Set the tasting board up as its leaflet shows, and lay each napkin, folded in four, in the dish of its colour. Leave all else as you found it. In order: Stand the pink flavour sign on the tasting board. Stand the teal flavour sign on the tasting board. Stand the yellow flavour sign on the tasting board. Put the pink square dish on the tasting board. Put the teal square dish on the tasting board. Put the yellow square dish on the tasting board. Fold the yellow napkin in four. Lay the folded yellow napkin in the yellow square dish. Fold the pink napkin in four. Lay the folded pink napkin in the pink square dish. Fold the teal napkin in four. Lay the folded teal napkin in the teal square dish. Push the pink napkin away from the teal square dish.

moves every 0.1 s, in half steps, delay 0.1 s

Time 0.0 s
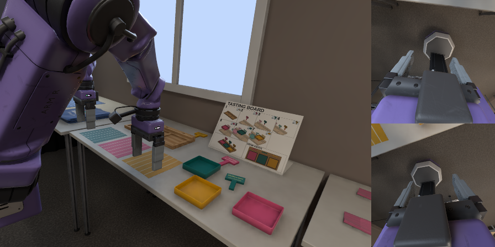C517 R474575382500600500569500427094e471488305 L409566430500600500569500428094e333511466

hold
R500496500 L500496500
R500484500e500484500 L500484500e500484500
R500466500e500466500 L500466500e500466500
R500448500e500450500 L500448500e500450500
R500436498e497444497 L500436498e500442498
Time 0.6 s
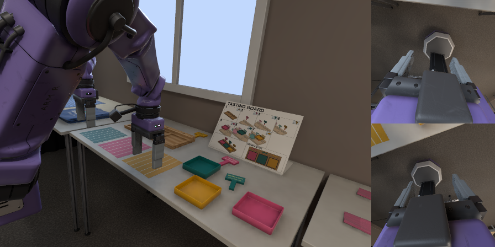C517 R474572382500600500569500427094e471485305 L409564430500600500569500427094e333509466

R500438500e497444497 L500438500e500444498
R500440500e498446498 L500440500e500444498
R500448500e500448500 L500448500e500448500
R500448500e500448500 L500448500e500448500
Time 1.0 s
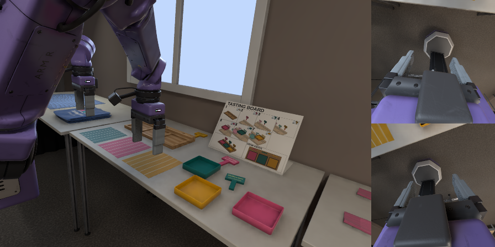C517 R474563382500600500569500427094e470476304 L409554430500600500569500427094e333499466

R500448500e500448500 L500448500e500448500
R500448500e500448500 L500448500e500448500
R500454500e502448502 L500454500e500450502
R500466500e505454505 L500466500e501458504
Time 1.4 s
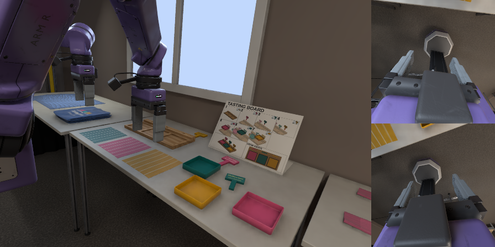C517 R474554382500600500569500427094e470467304 L409545430500600500569500427094e333490466

hold
hold
L500500500
hold
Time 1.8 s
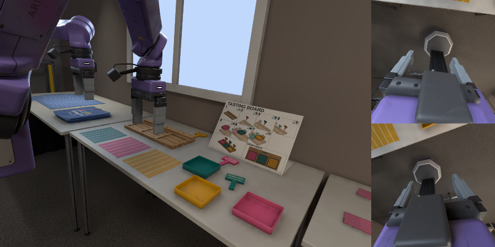C517 R474549382500600500569500428094e471461305 L409540430500600500569500428094e333485467

hold
hold
B502500498
B510500489
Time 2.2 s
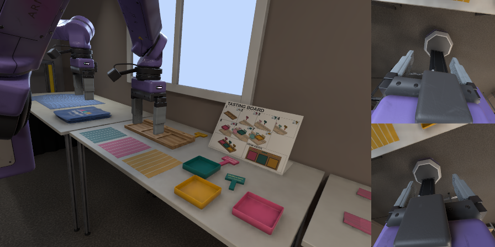C517 R474548382500600500569500428094e471461305 L409540430500600500569500428094e333485467

R500500500 B524499475
B539499458
B552498445
R513506503 L513504505 B560497436
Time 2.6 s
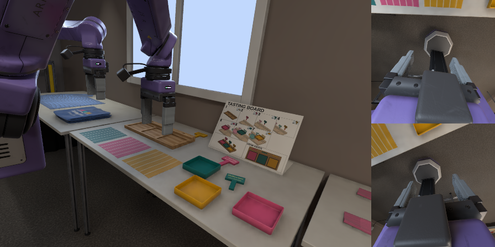C517 R483548381501600500563500422094e474461304 L422540434501600500563500422094e346485474

B564496431
B563496434
B557497441
B547498451
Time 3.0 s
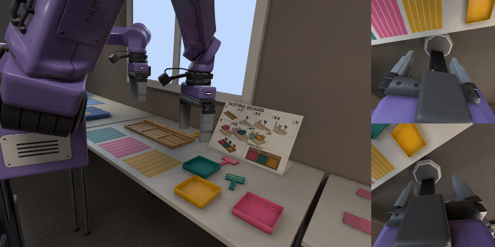C517 R509549376500600500548500412094e484461302 L458540439500600500548500412094e389485492

B533499465
R492496500 B518499481
L489496498 B510499494
R490494500 B515500501
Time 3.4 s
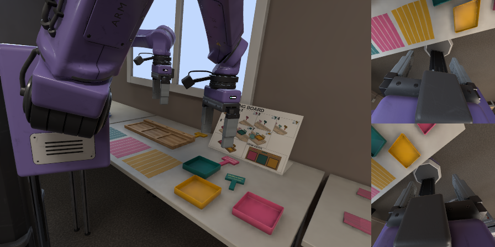C517 R521549372499600500540500408094e490461300 L476540439499600500540500408094e416485499

B529500502
B544500501
B556499500
B564500501
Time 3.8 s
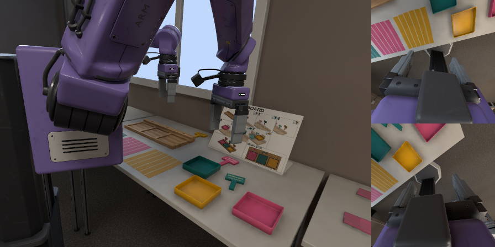C517 R530548377501600500540500408094e499461304 L485540444501600500540500408094e425485503

B567500503
B566500503
B562500501
B554500501
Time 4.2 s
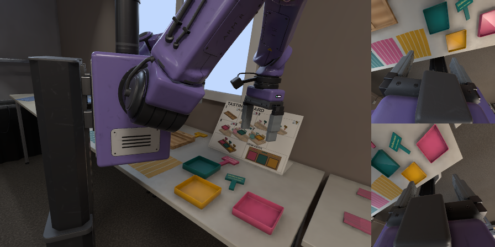C517 R553548387500600500540500408094e523461315 L507540454500600500540500408094e448485514

B543500501
B529500500
B514500500
hold
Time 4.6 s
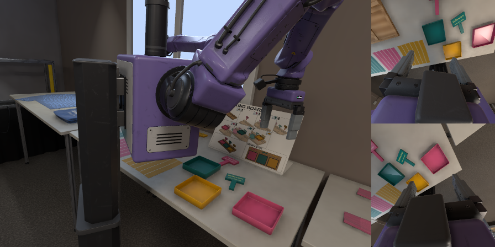C517 R571549395499600500540500409094e540461322 L525540462499600500540500409094e464485521

hold
hold
hold
hold
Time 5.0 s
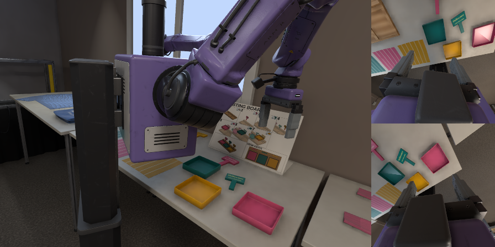C517 R569548394500600500541500409094e540461323 L523540461500600500540500409094e465485521

hold
hold
hold
R502500498502496500500
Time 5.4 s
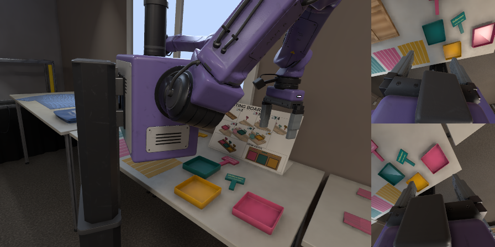C517 R569548394500600500540500409094e540461323 L524540461500600500540500409094e465485521

R508504498504490499500e516520478
R515506495508480498500e528538457
R519508492512474498500e539556443
R522510489515468495500e537566433
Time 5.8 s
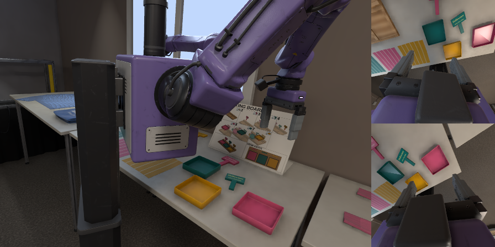C517 R571549394501600503547502412094e542464320 L524540462500600500540500408094e465485521

R524512487517464494500e531568434
R524514487517462494500
R524512489517462494500
R523510493517462494500
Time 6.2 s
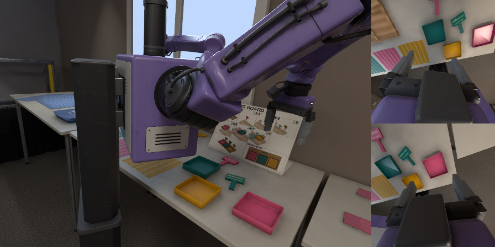C517 R575551392502599513565509424094e548475308 L524540461500600500540500408094e465485521

R523508493517462494500
R525508493518462496500
R527508490517462494500
R525510491517462494500
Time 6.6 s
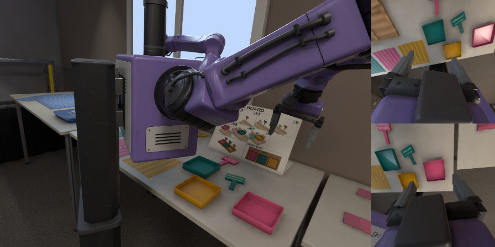C517 R578552391501597523579513440094e549484301 L524540461500600500540500408094e465485521

R525512491517462494500
R523510491518462496500
R525510491518462496500
R524508489517462494500
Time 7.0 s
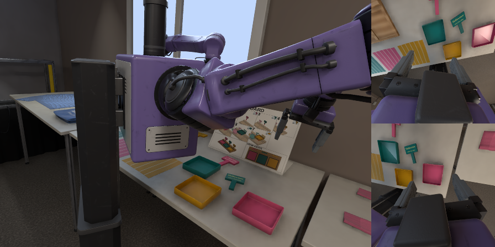C517 R583554389498595533591516461094e550494295 L524540461500600500540500408094e465485521

R522510489517462494500
R522508489519462494500
R521510492517462494500
R521510492518462496500
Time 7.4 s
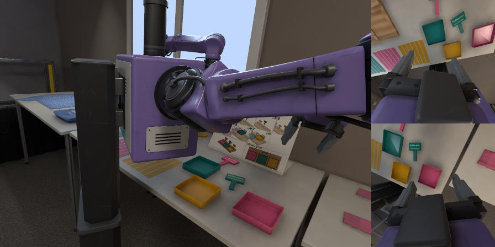C517 R587556387492591541598516484094e549500292 L524540461500600500540500408094e465485521

R521508492517462494500
R522508489519462494500
R522510487519462494500
R523510485518462496500
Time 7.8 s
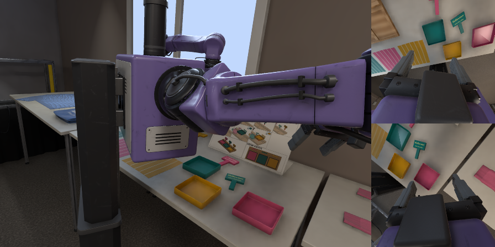C517 R591558385483586549599512512094e550504291 L524540461500600500540500408094e465485521

R523510485518462496500
R524510487517462494500
R520510488517462494500
R518508490517464494500
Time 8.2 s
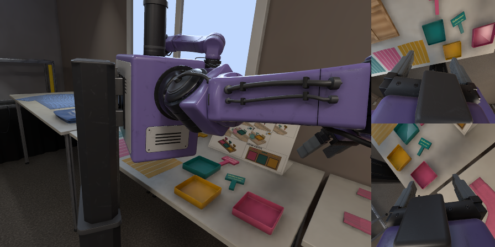C517 R595559382474581553593507535094e552505292 L524540461500600500540500408094e465485521

R516508488515468495500
R514508491511474496500
R510504492508482498500
R505502495504488499500
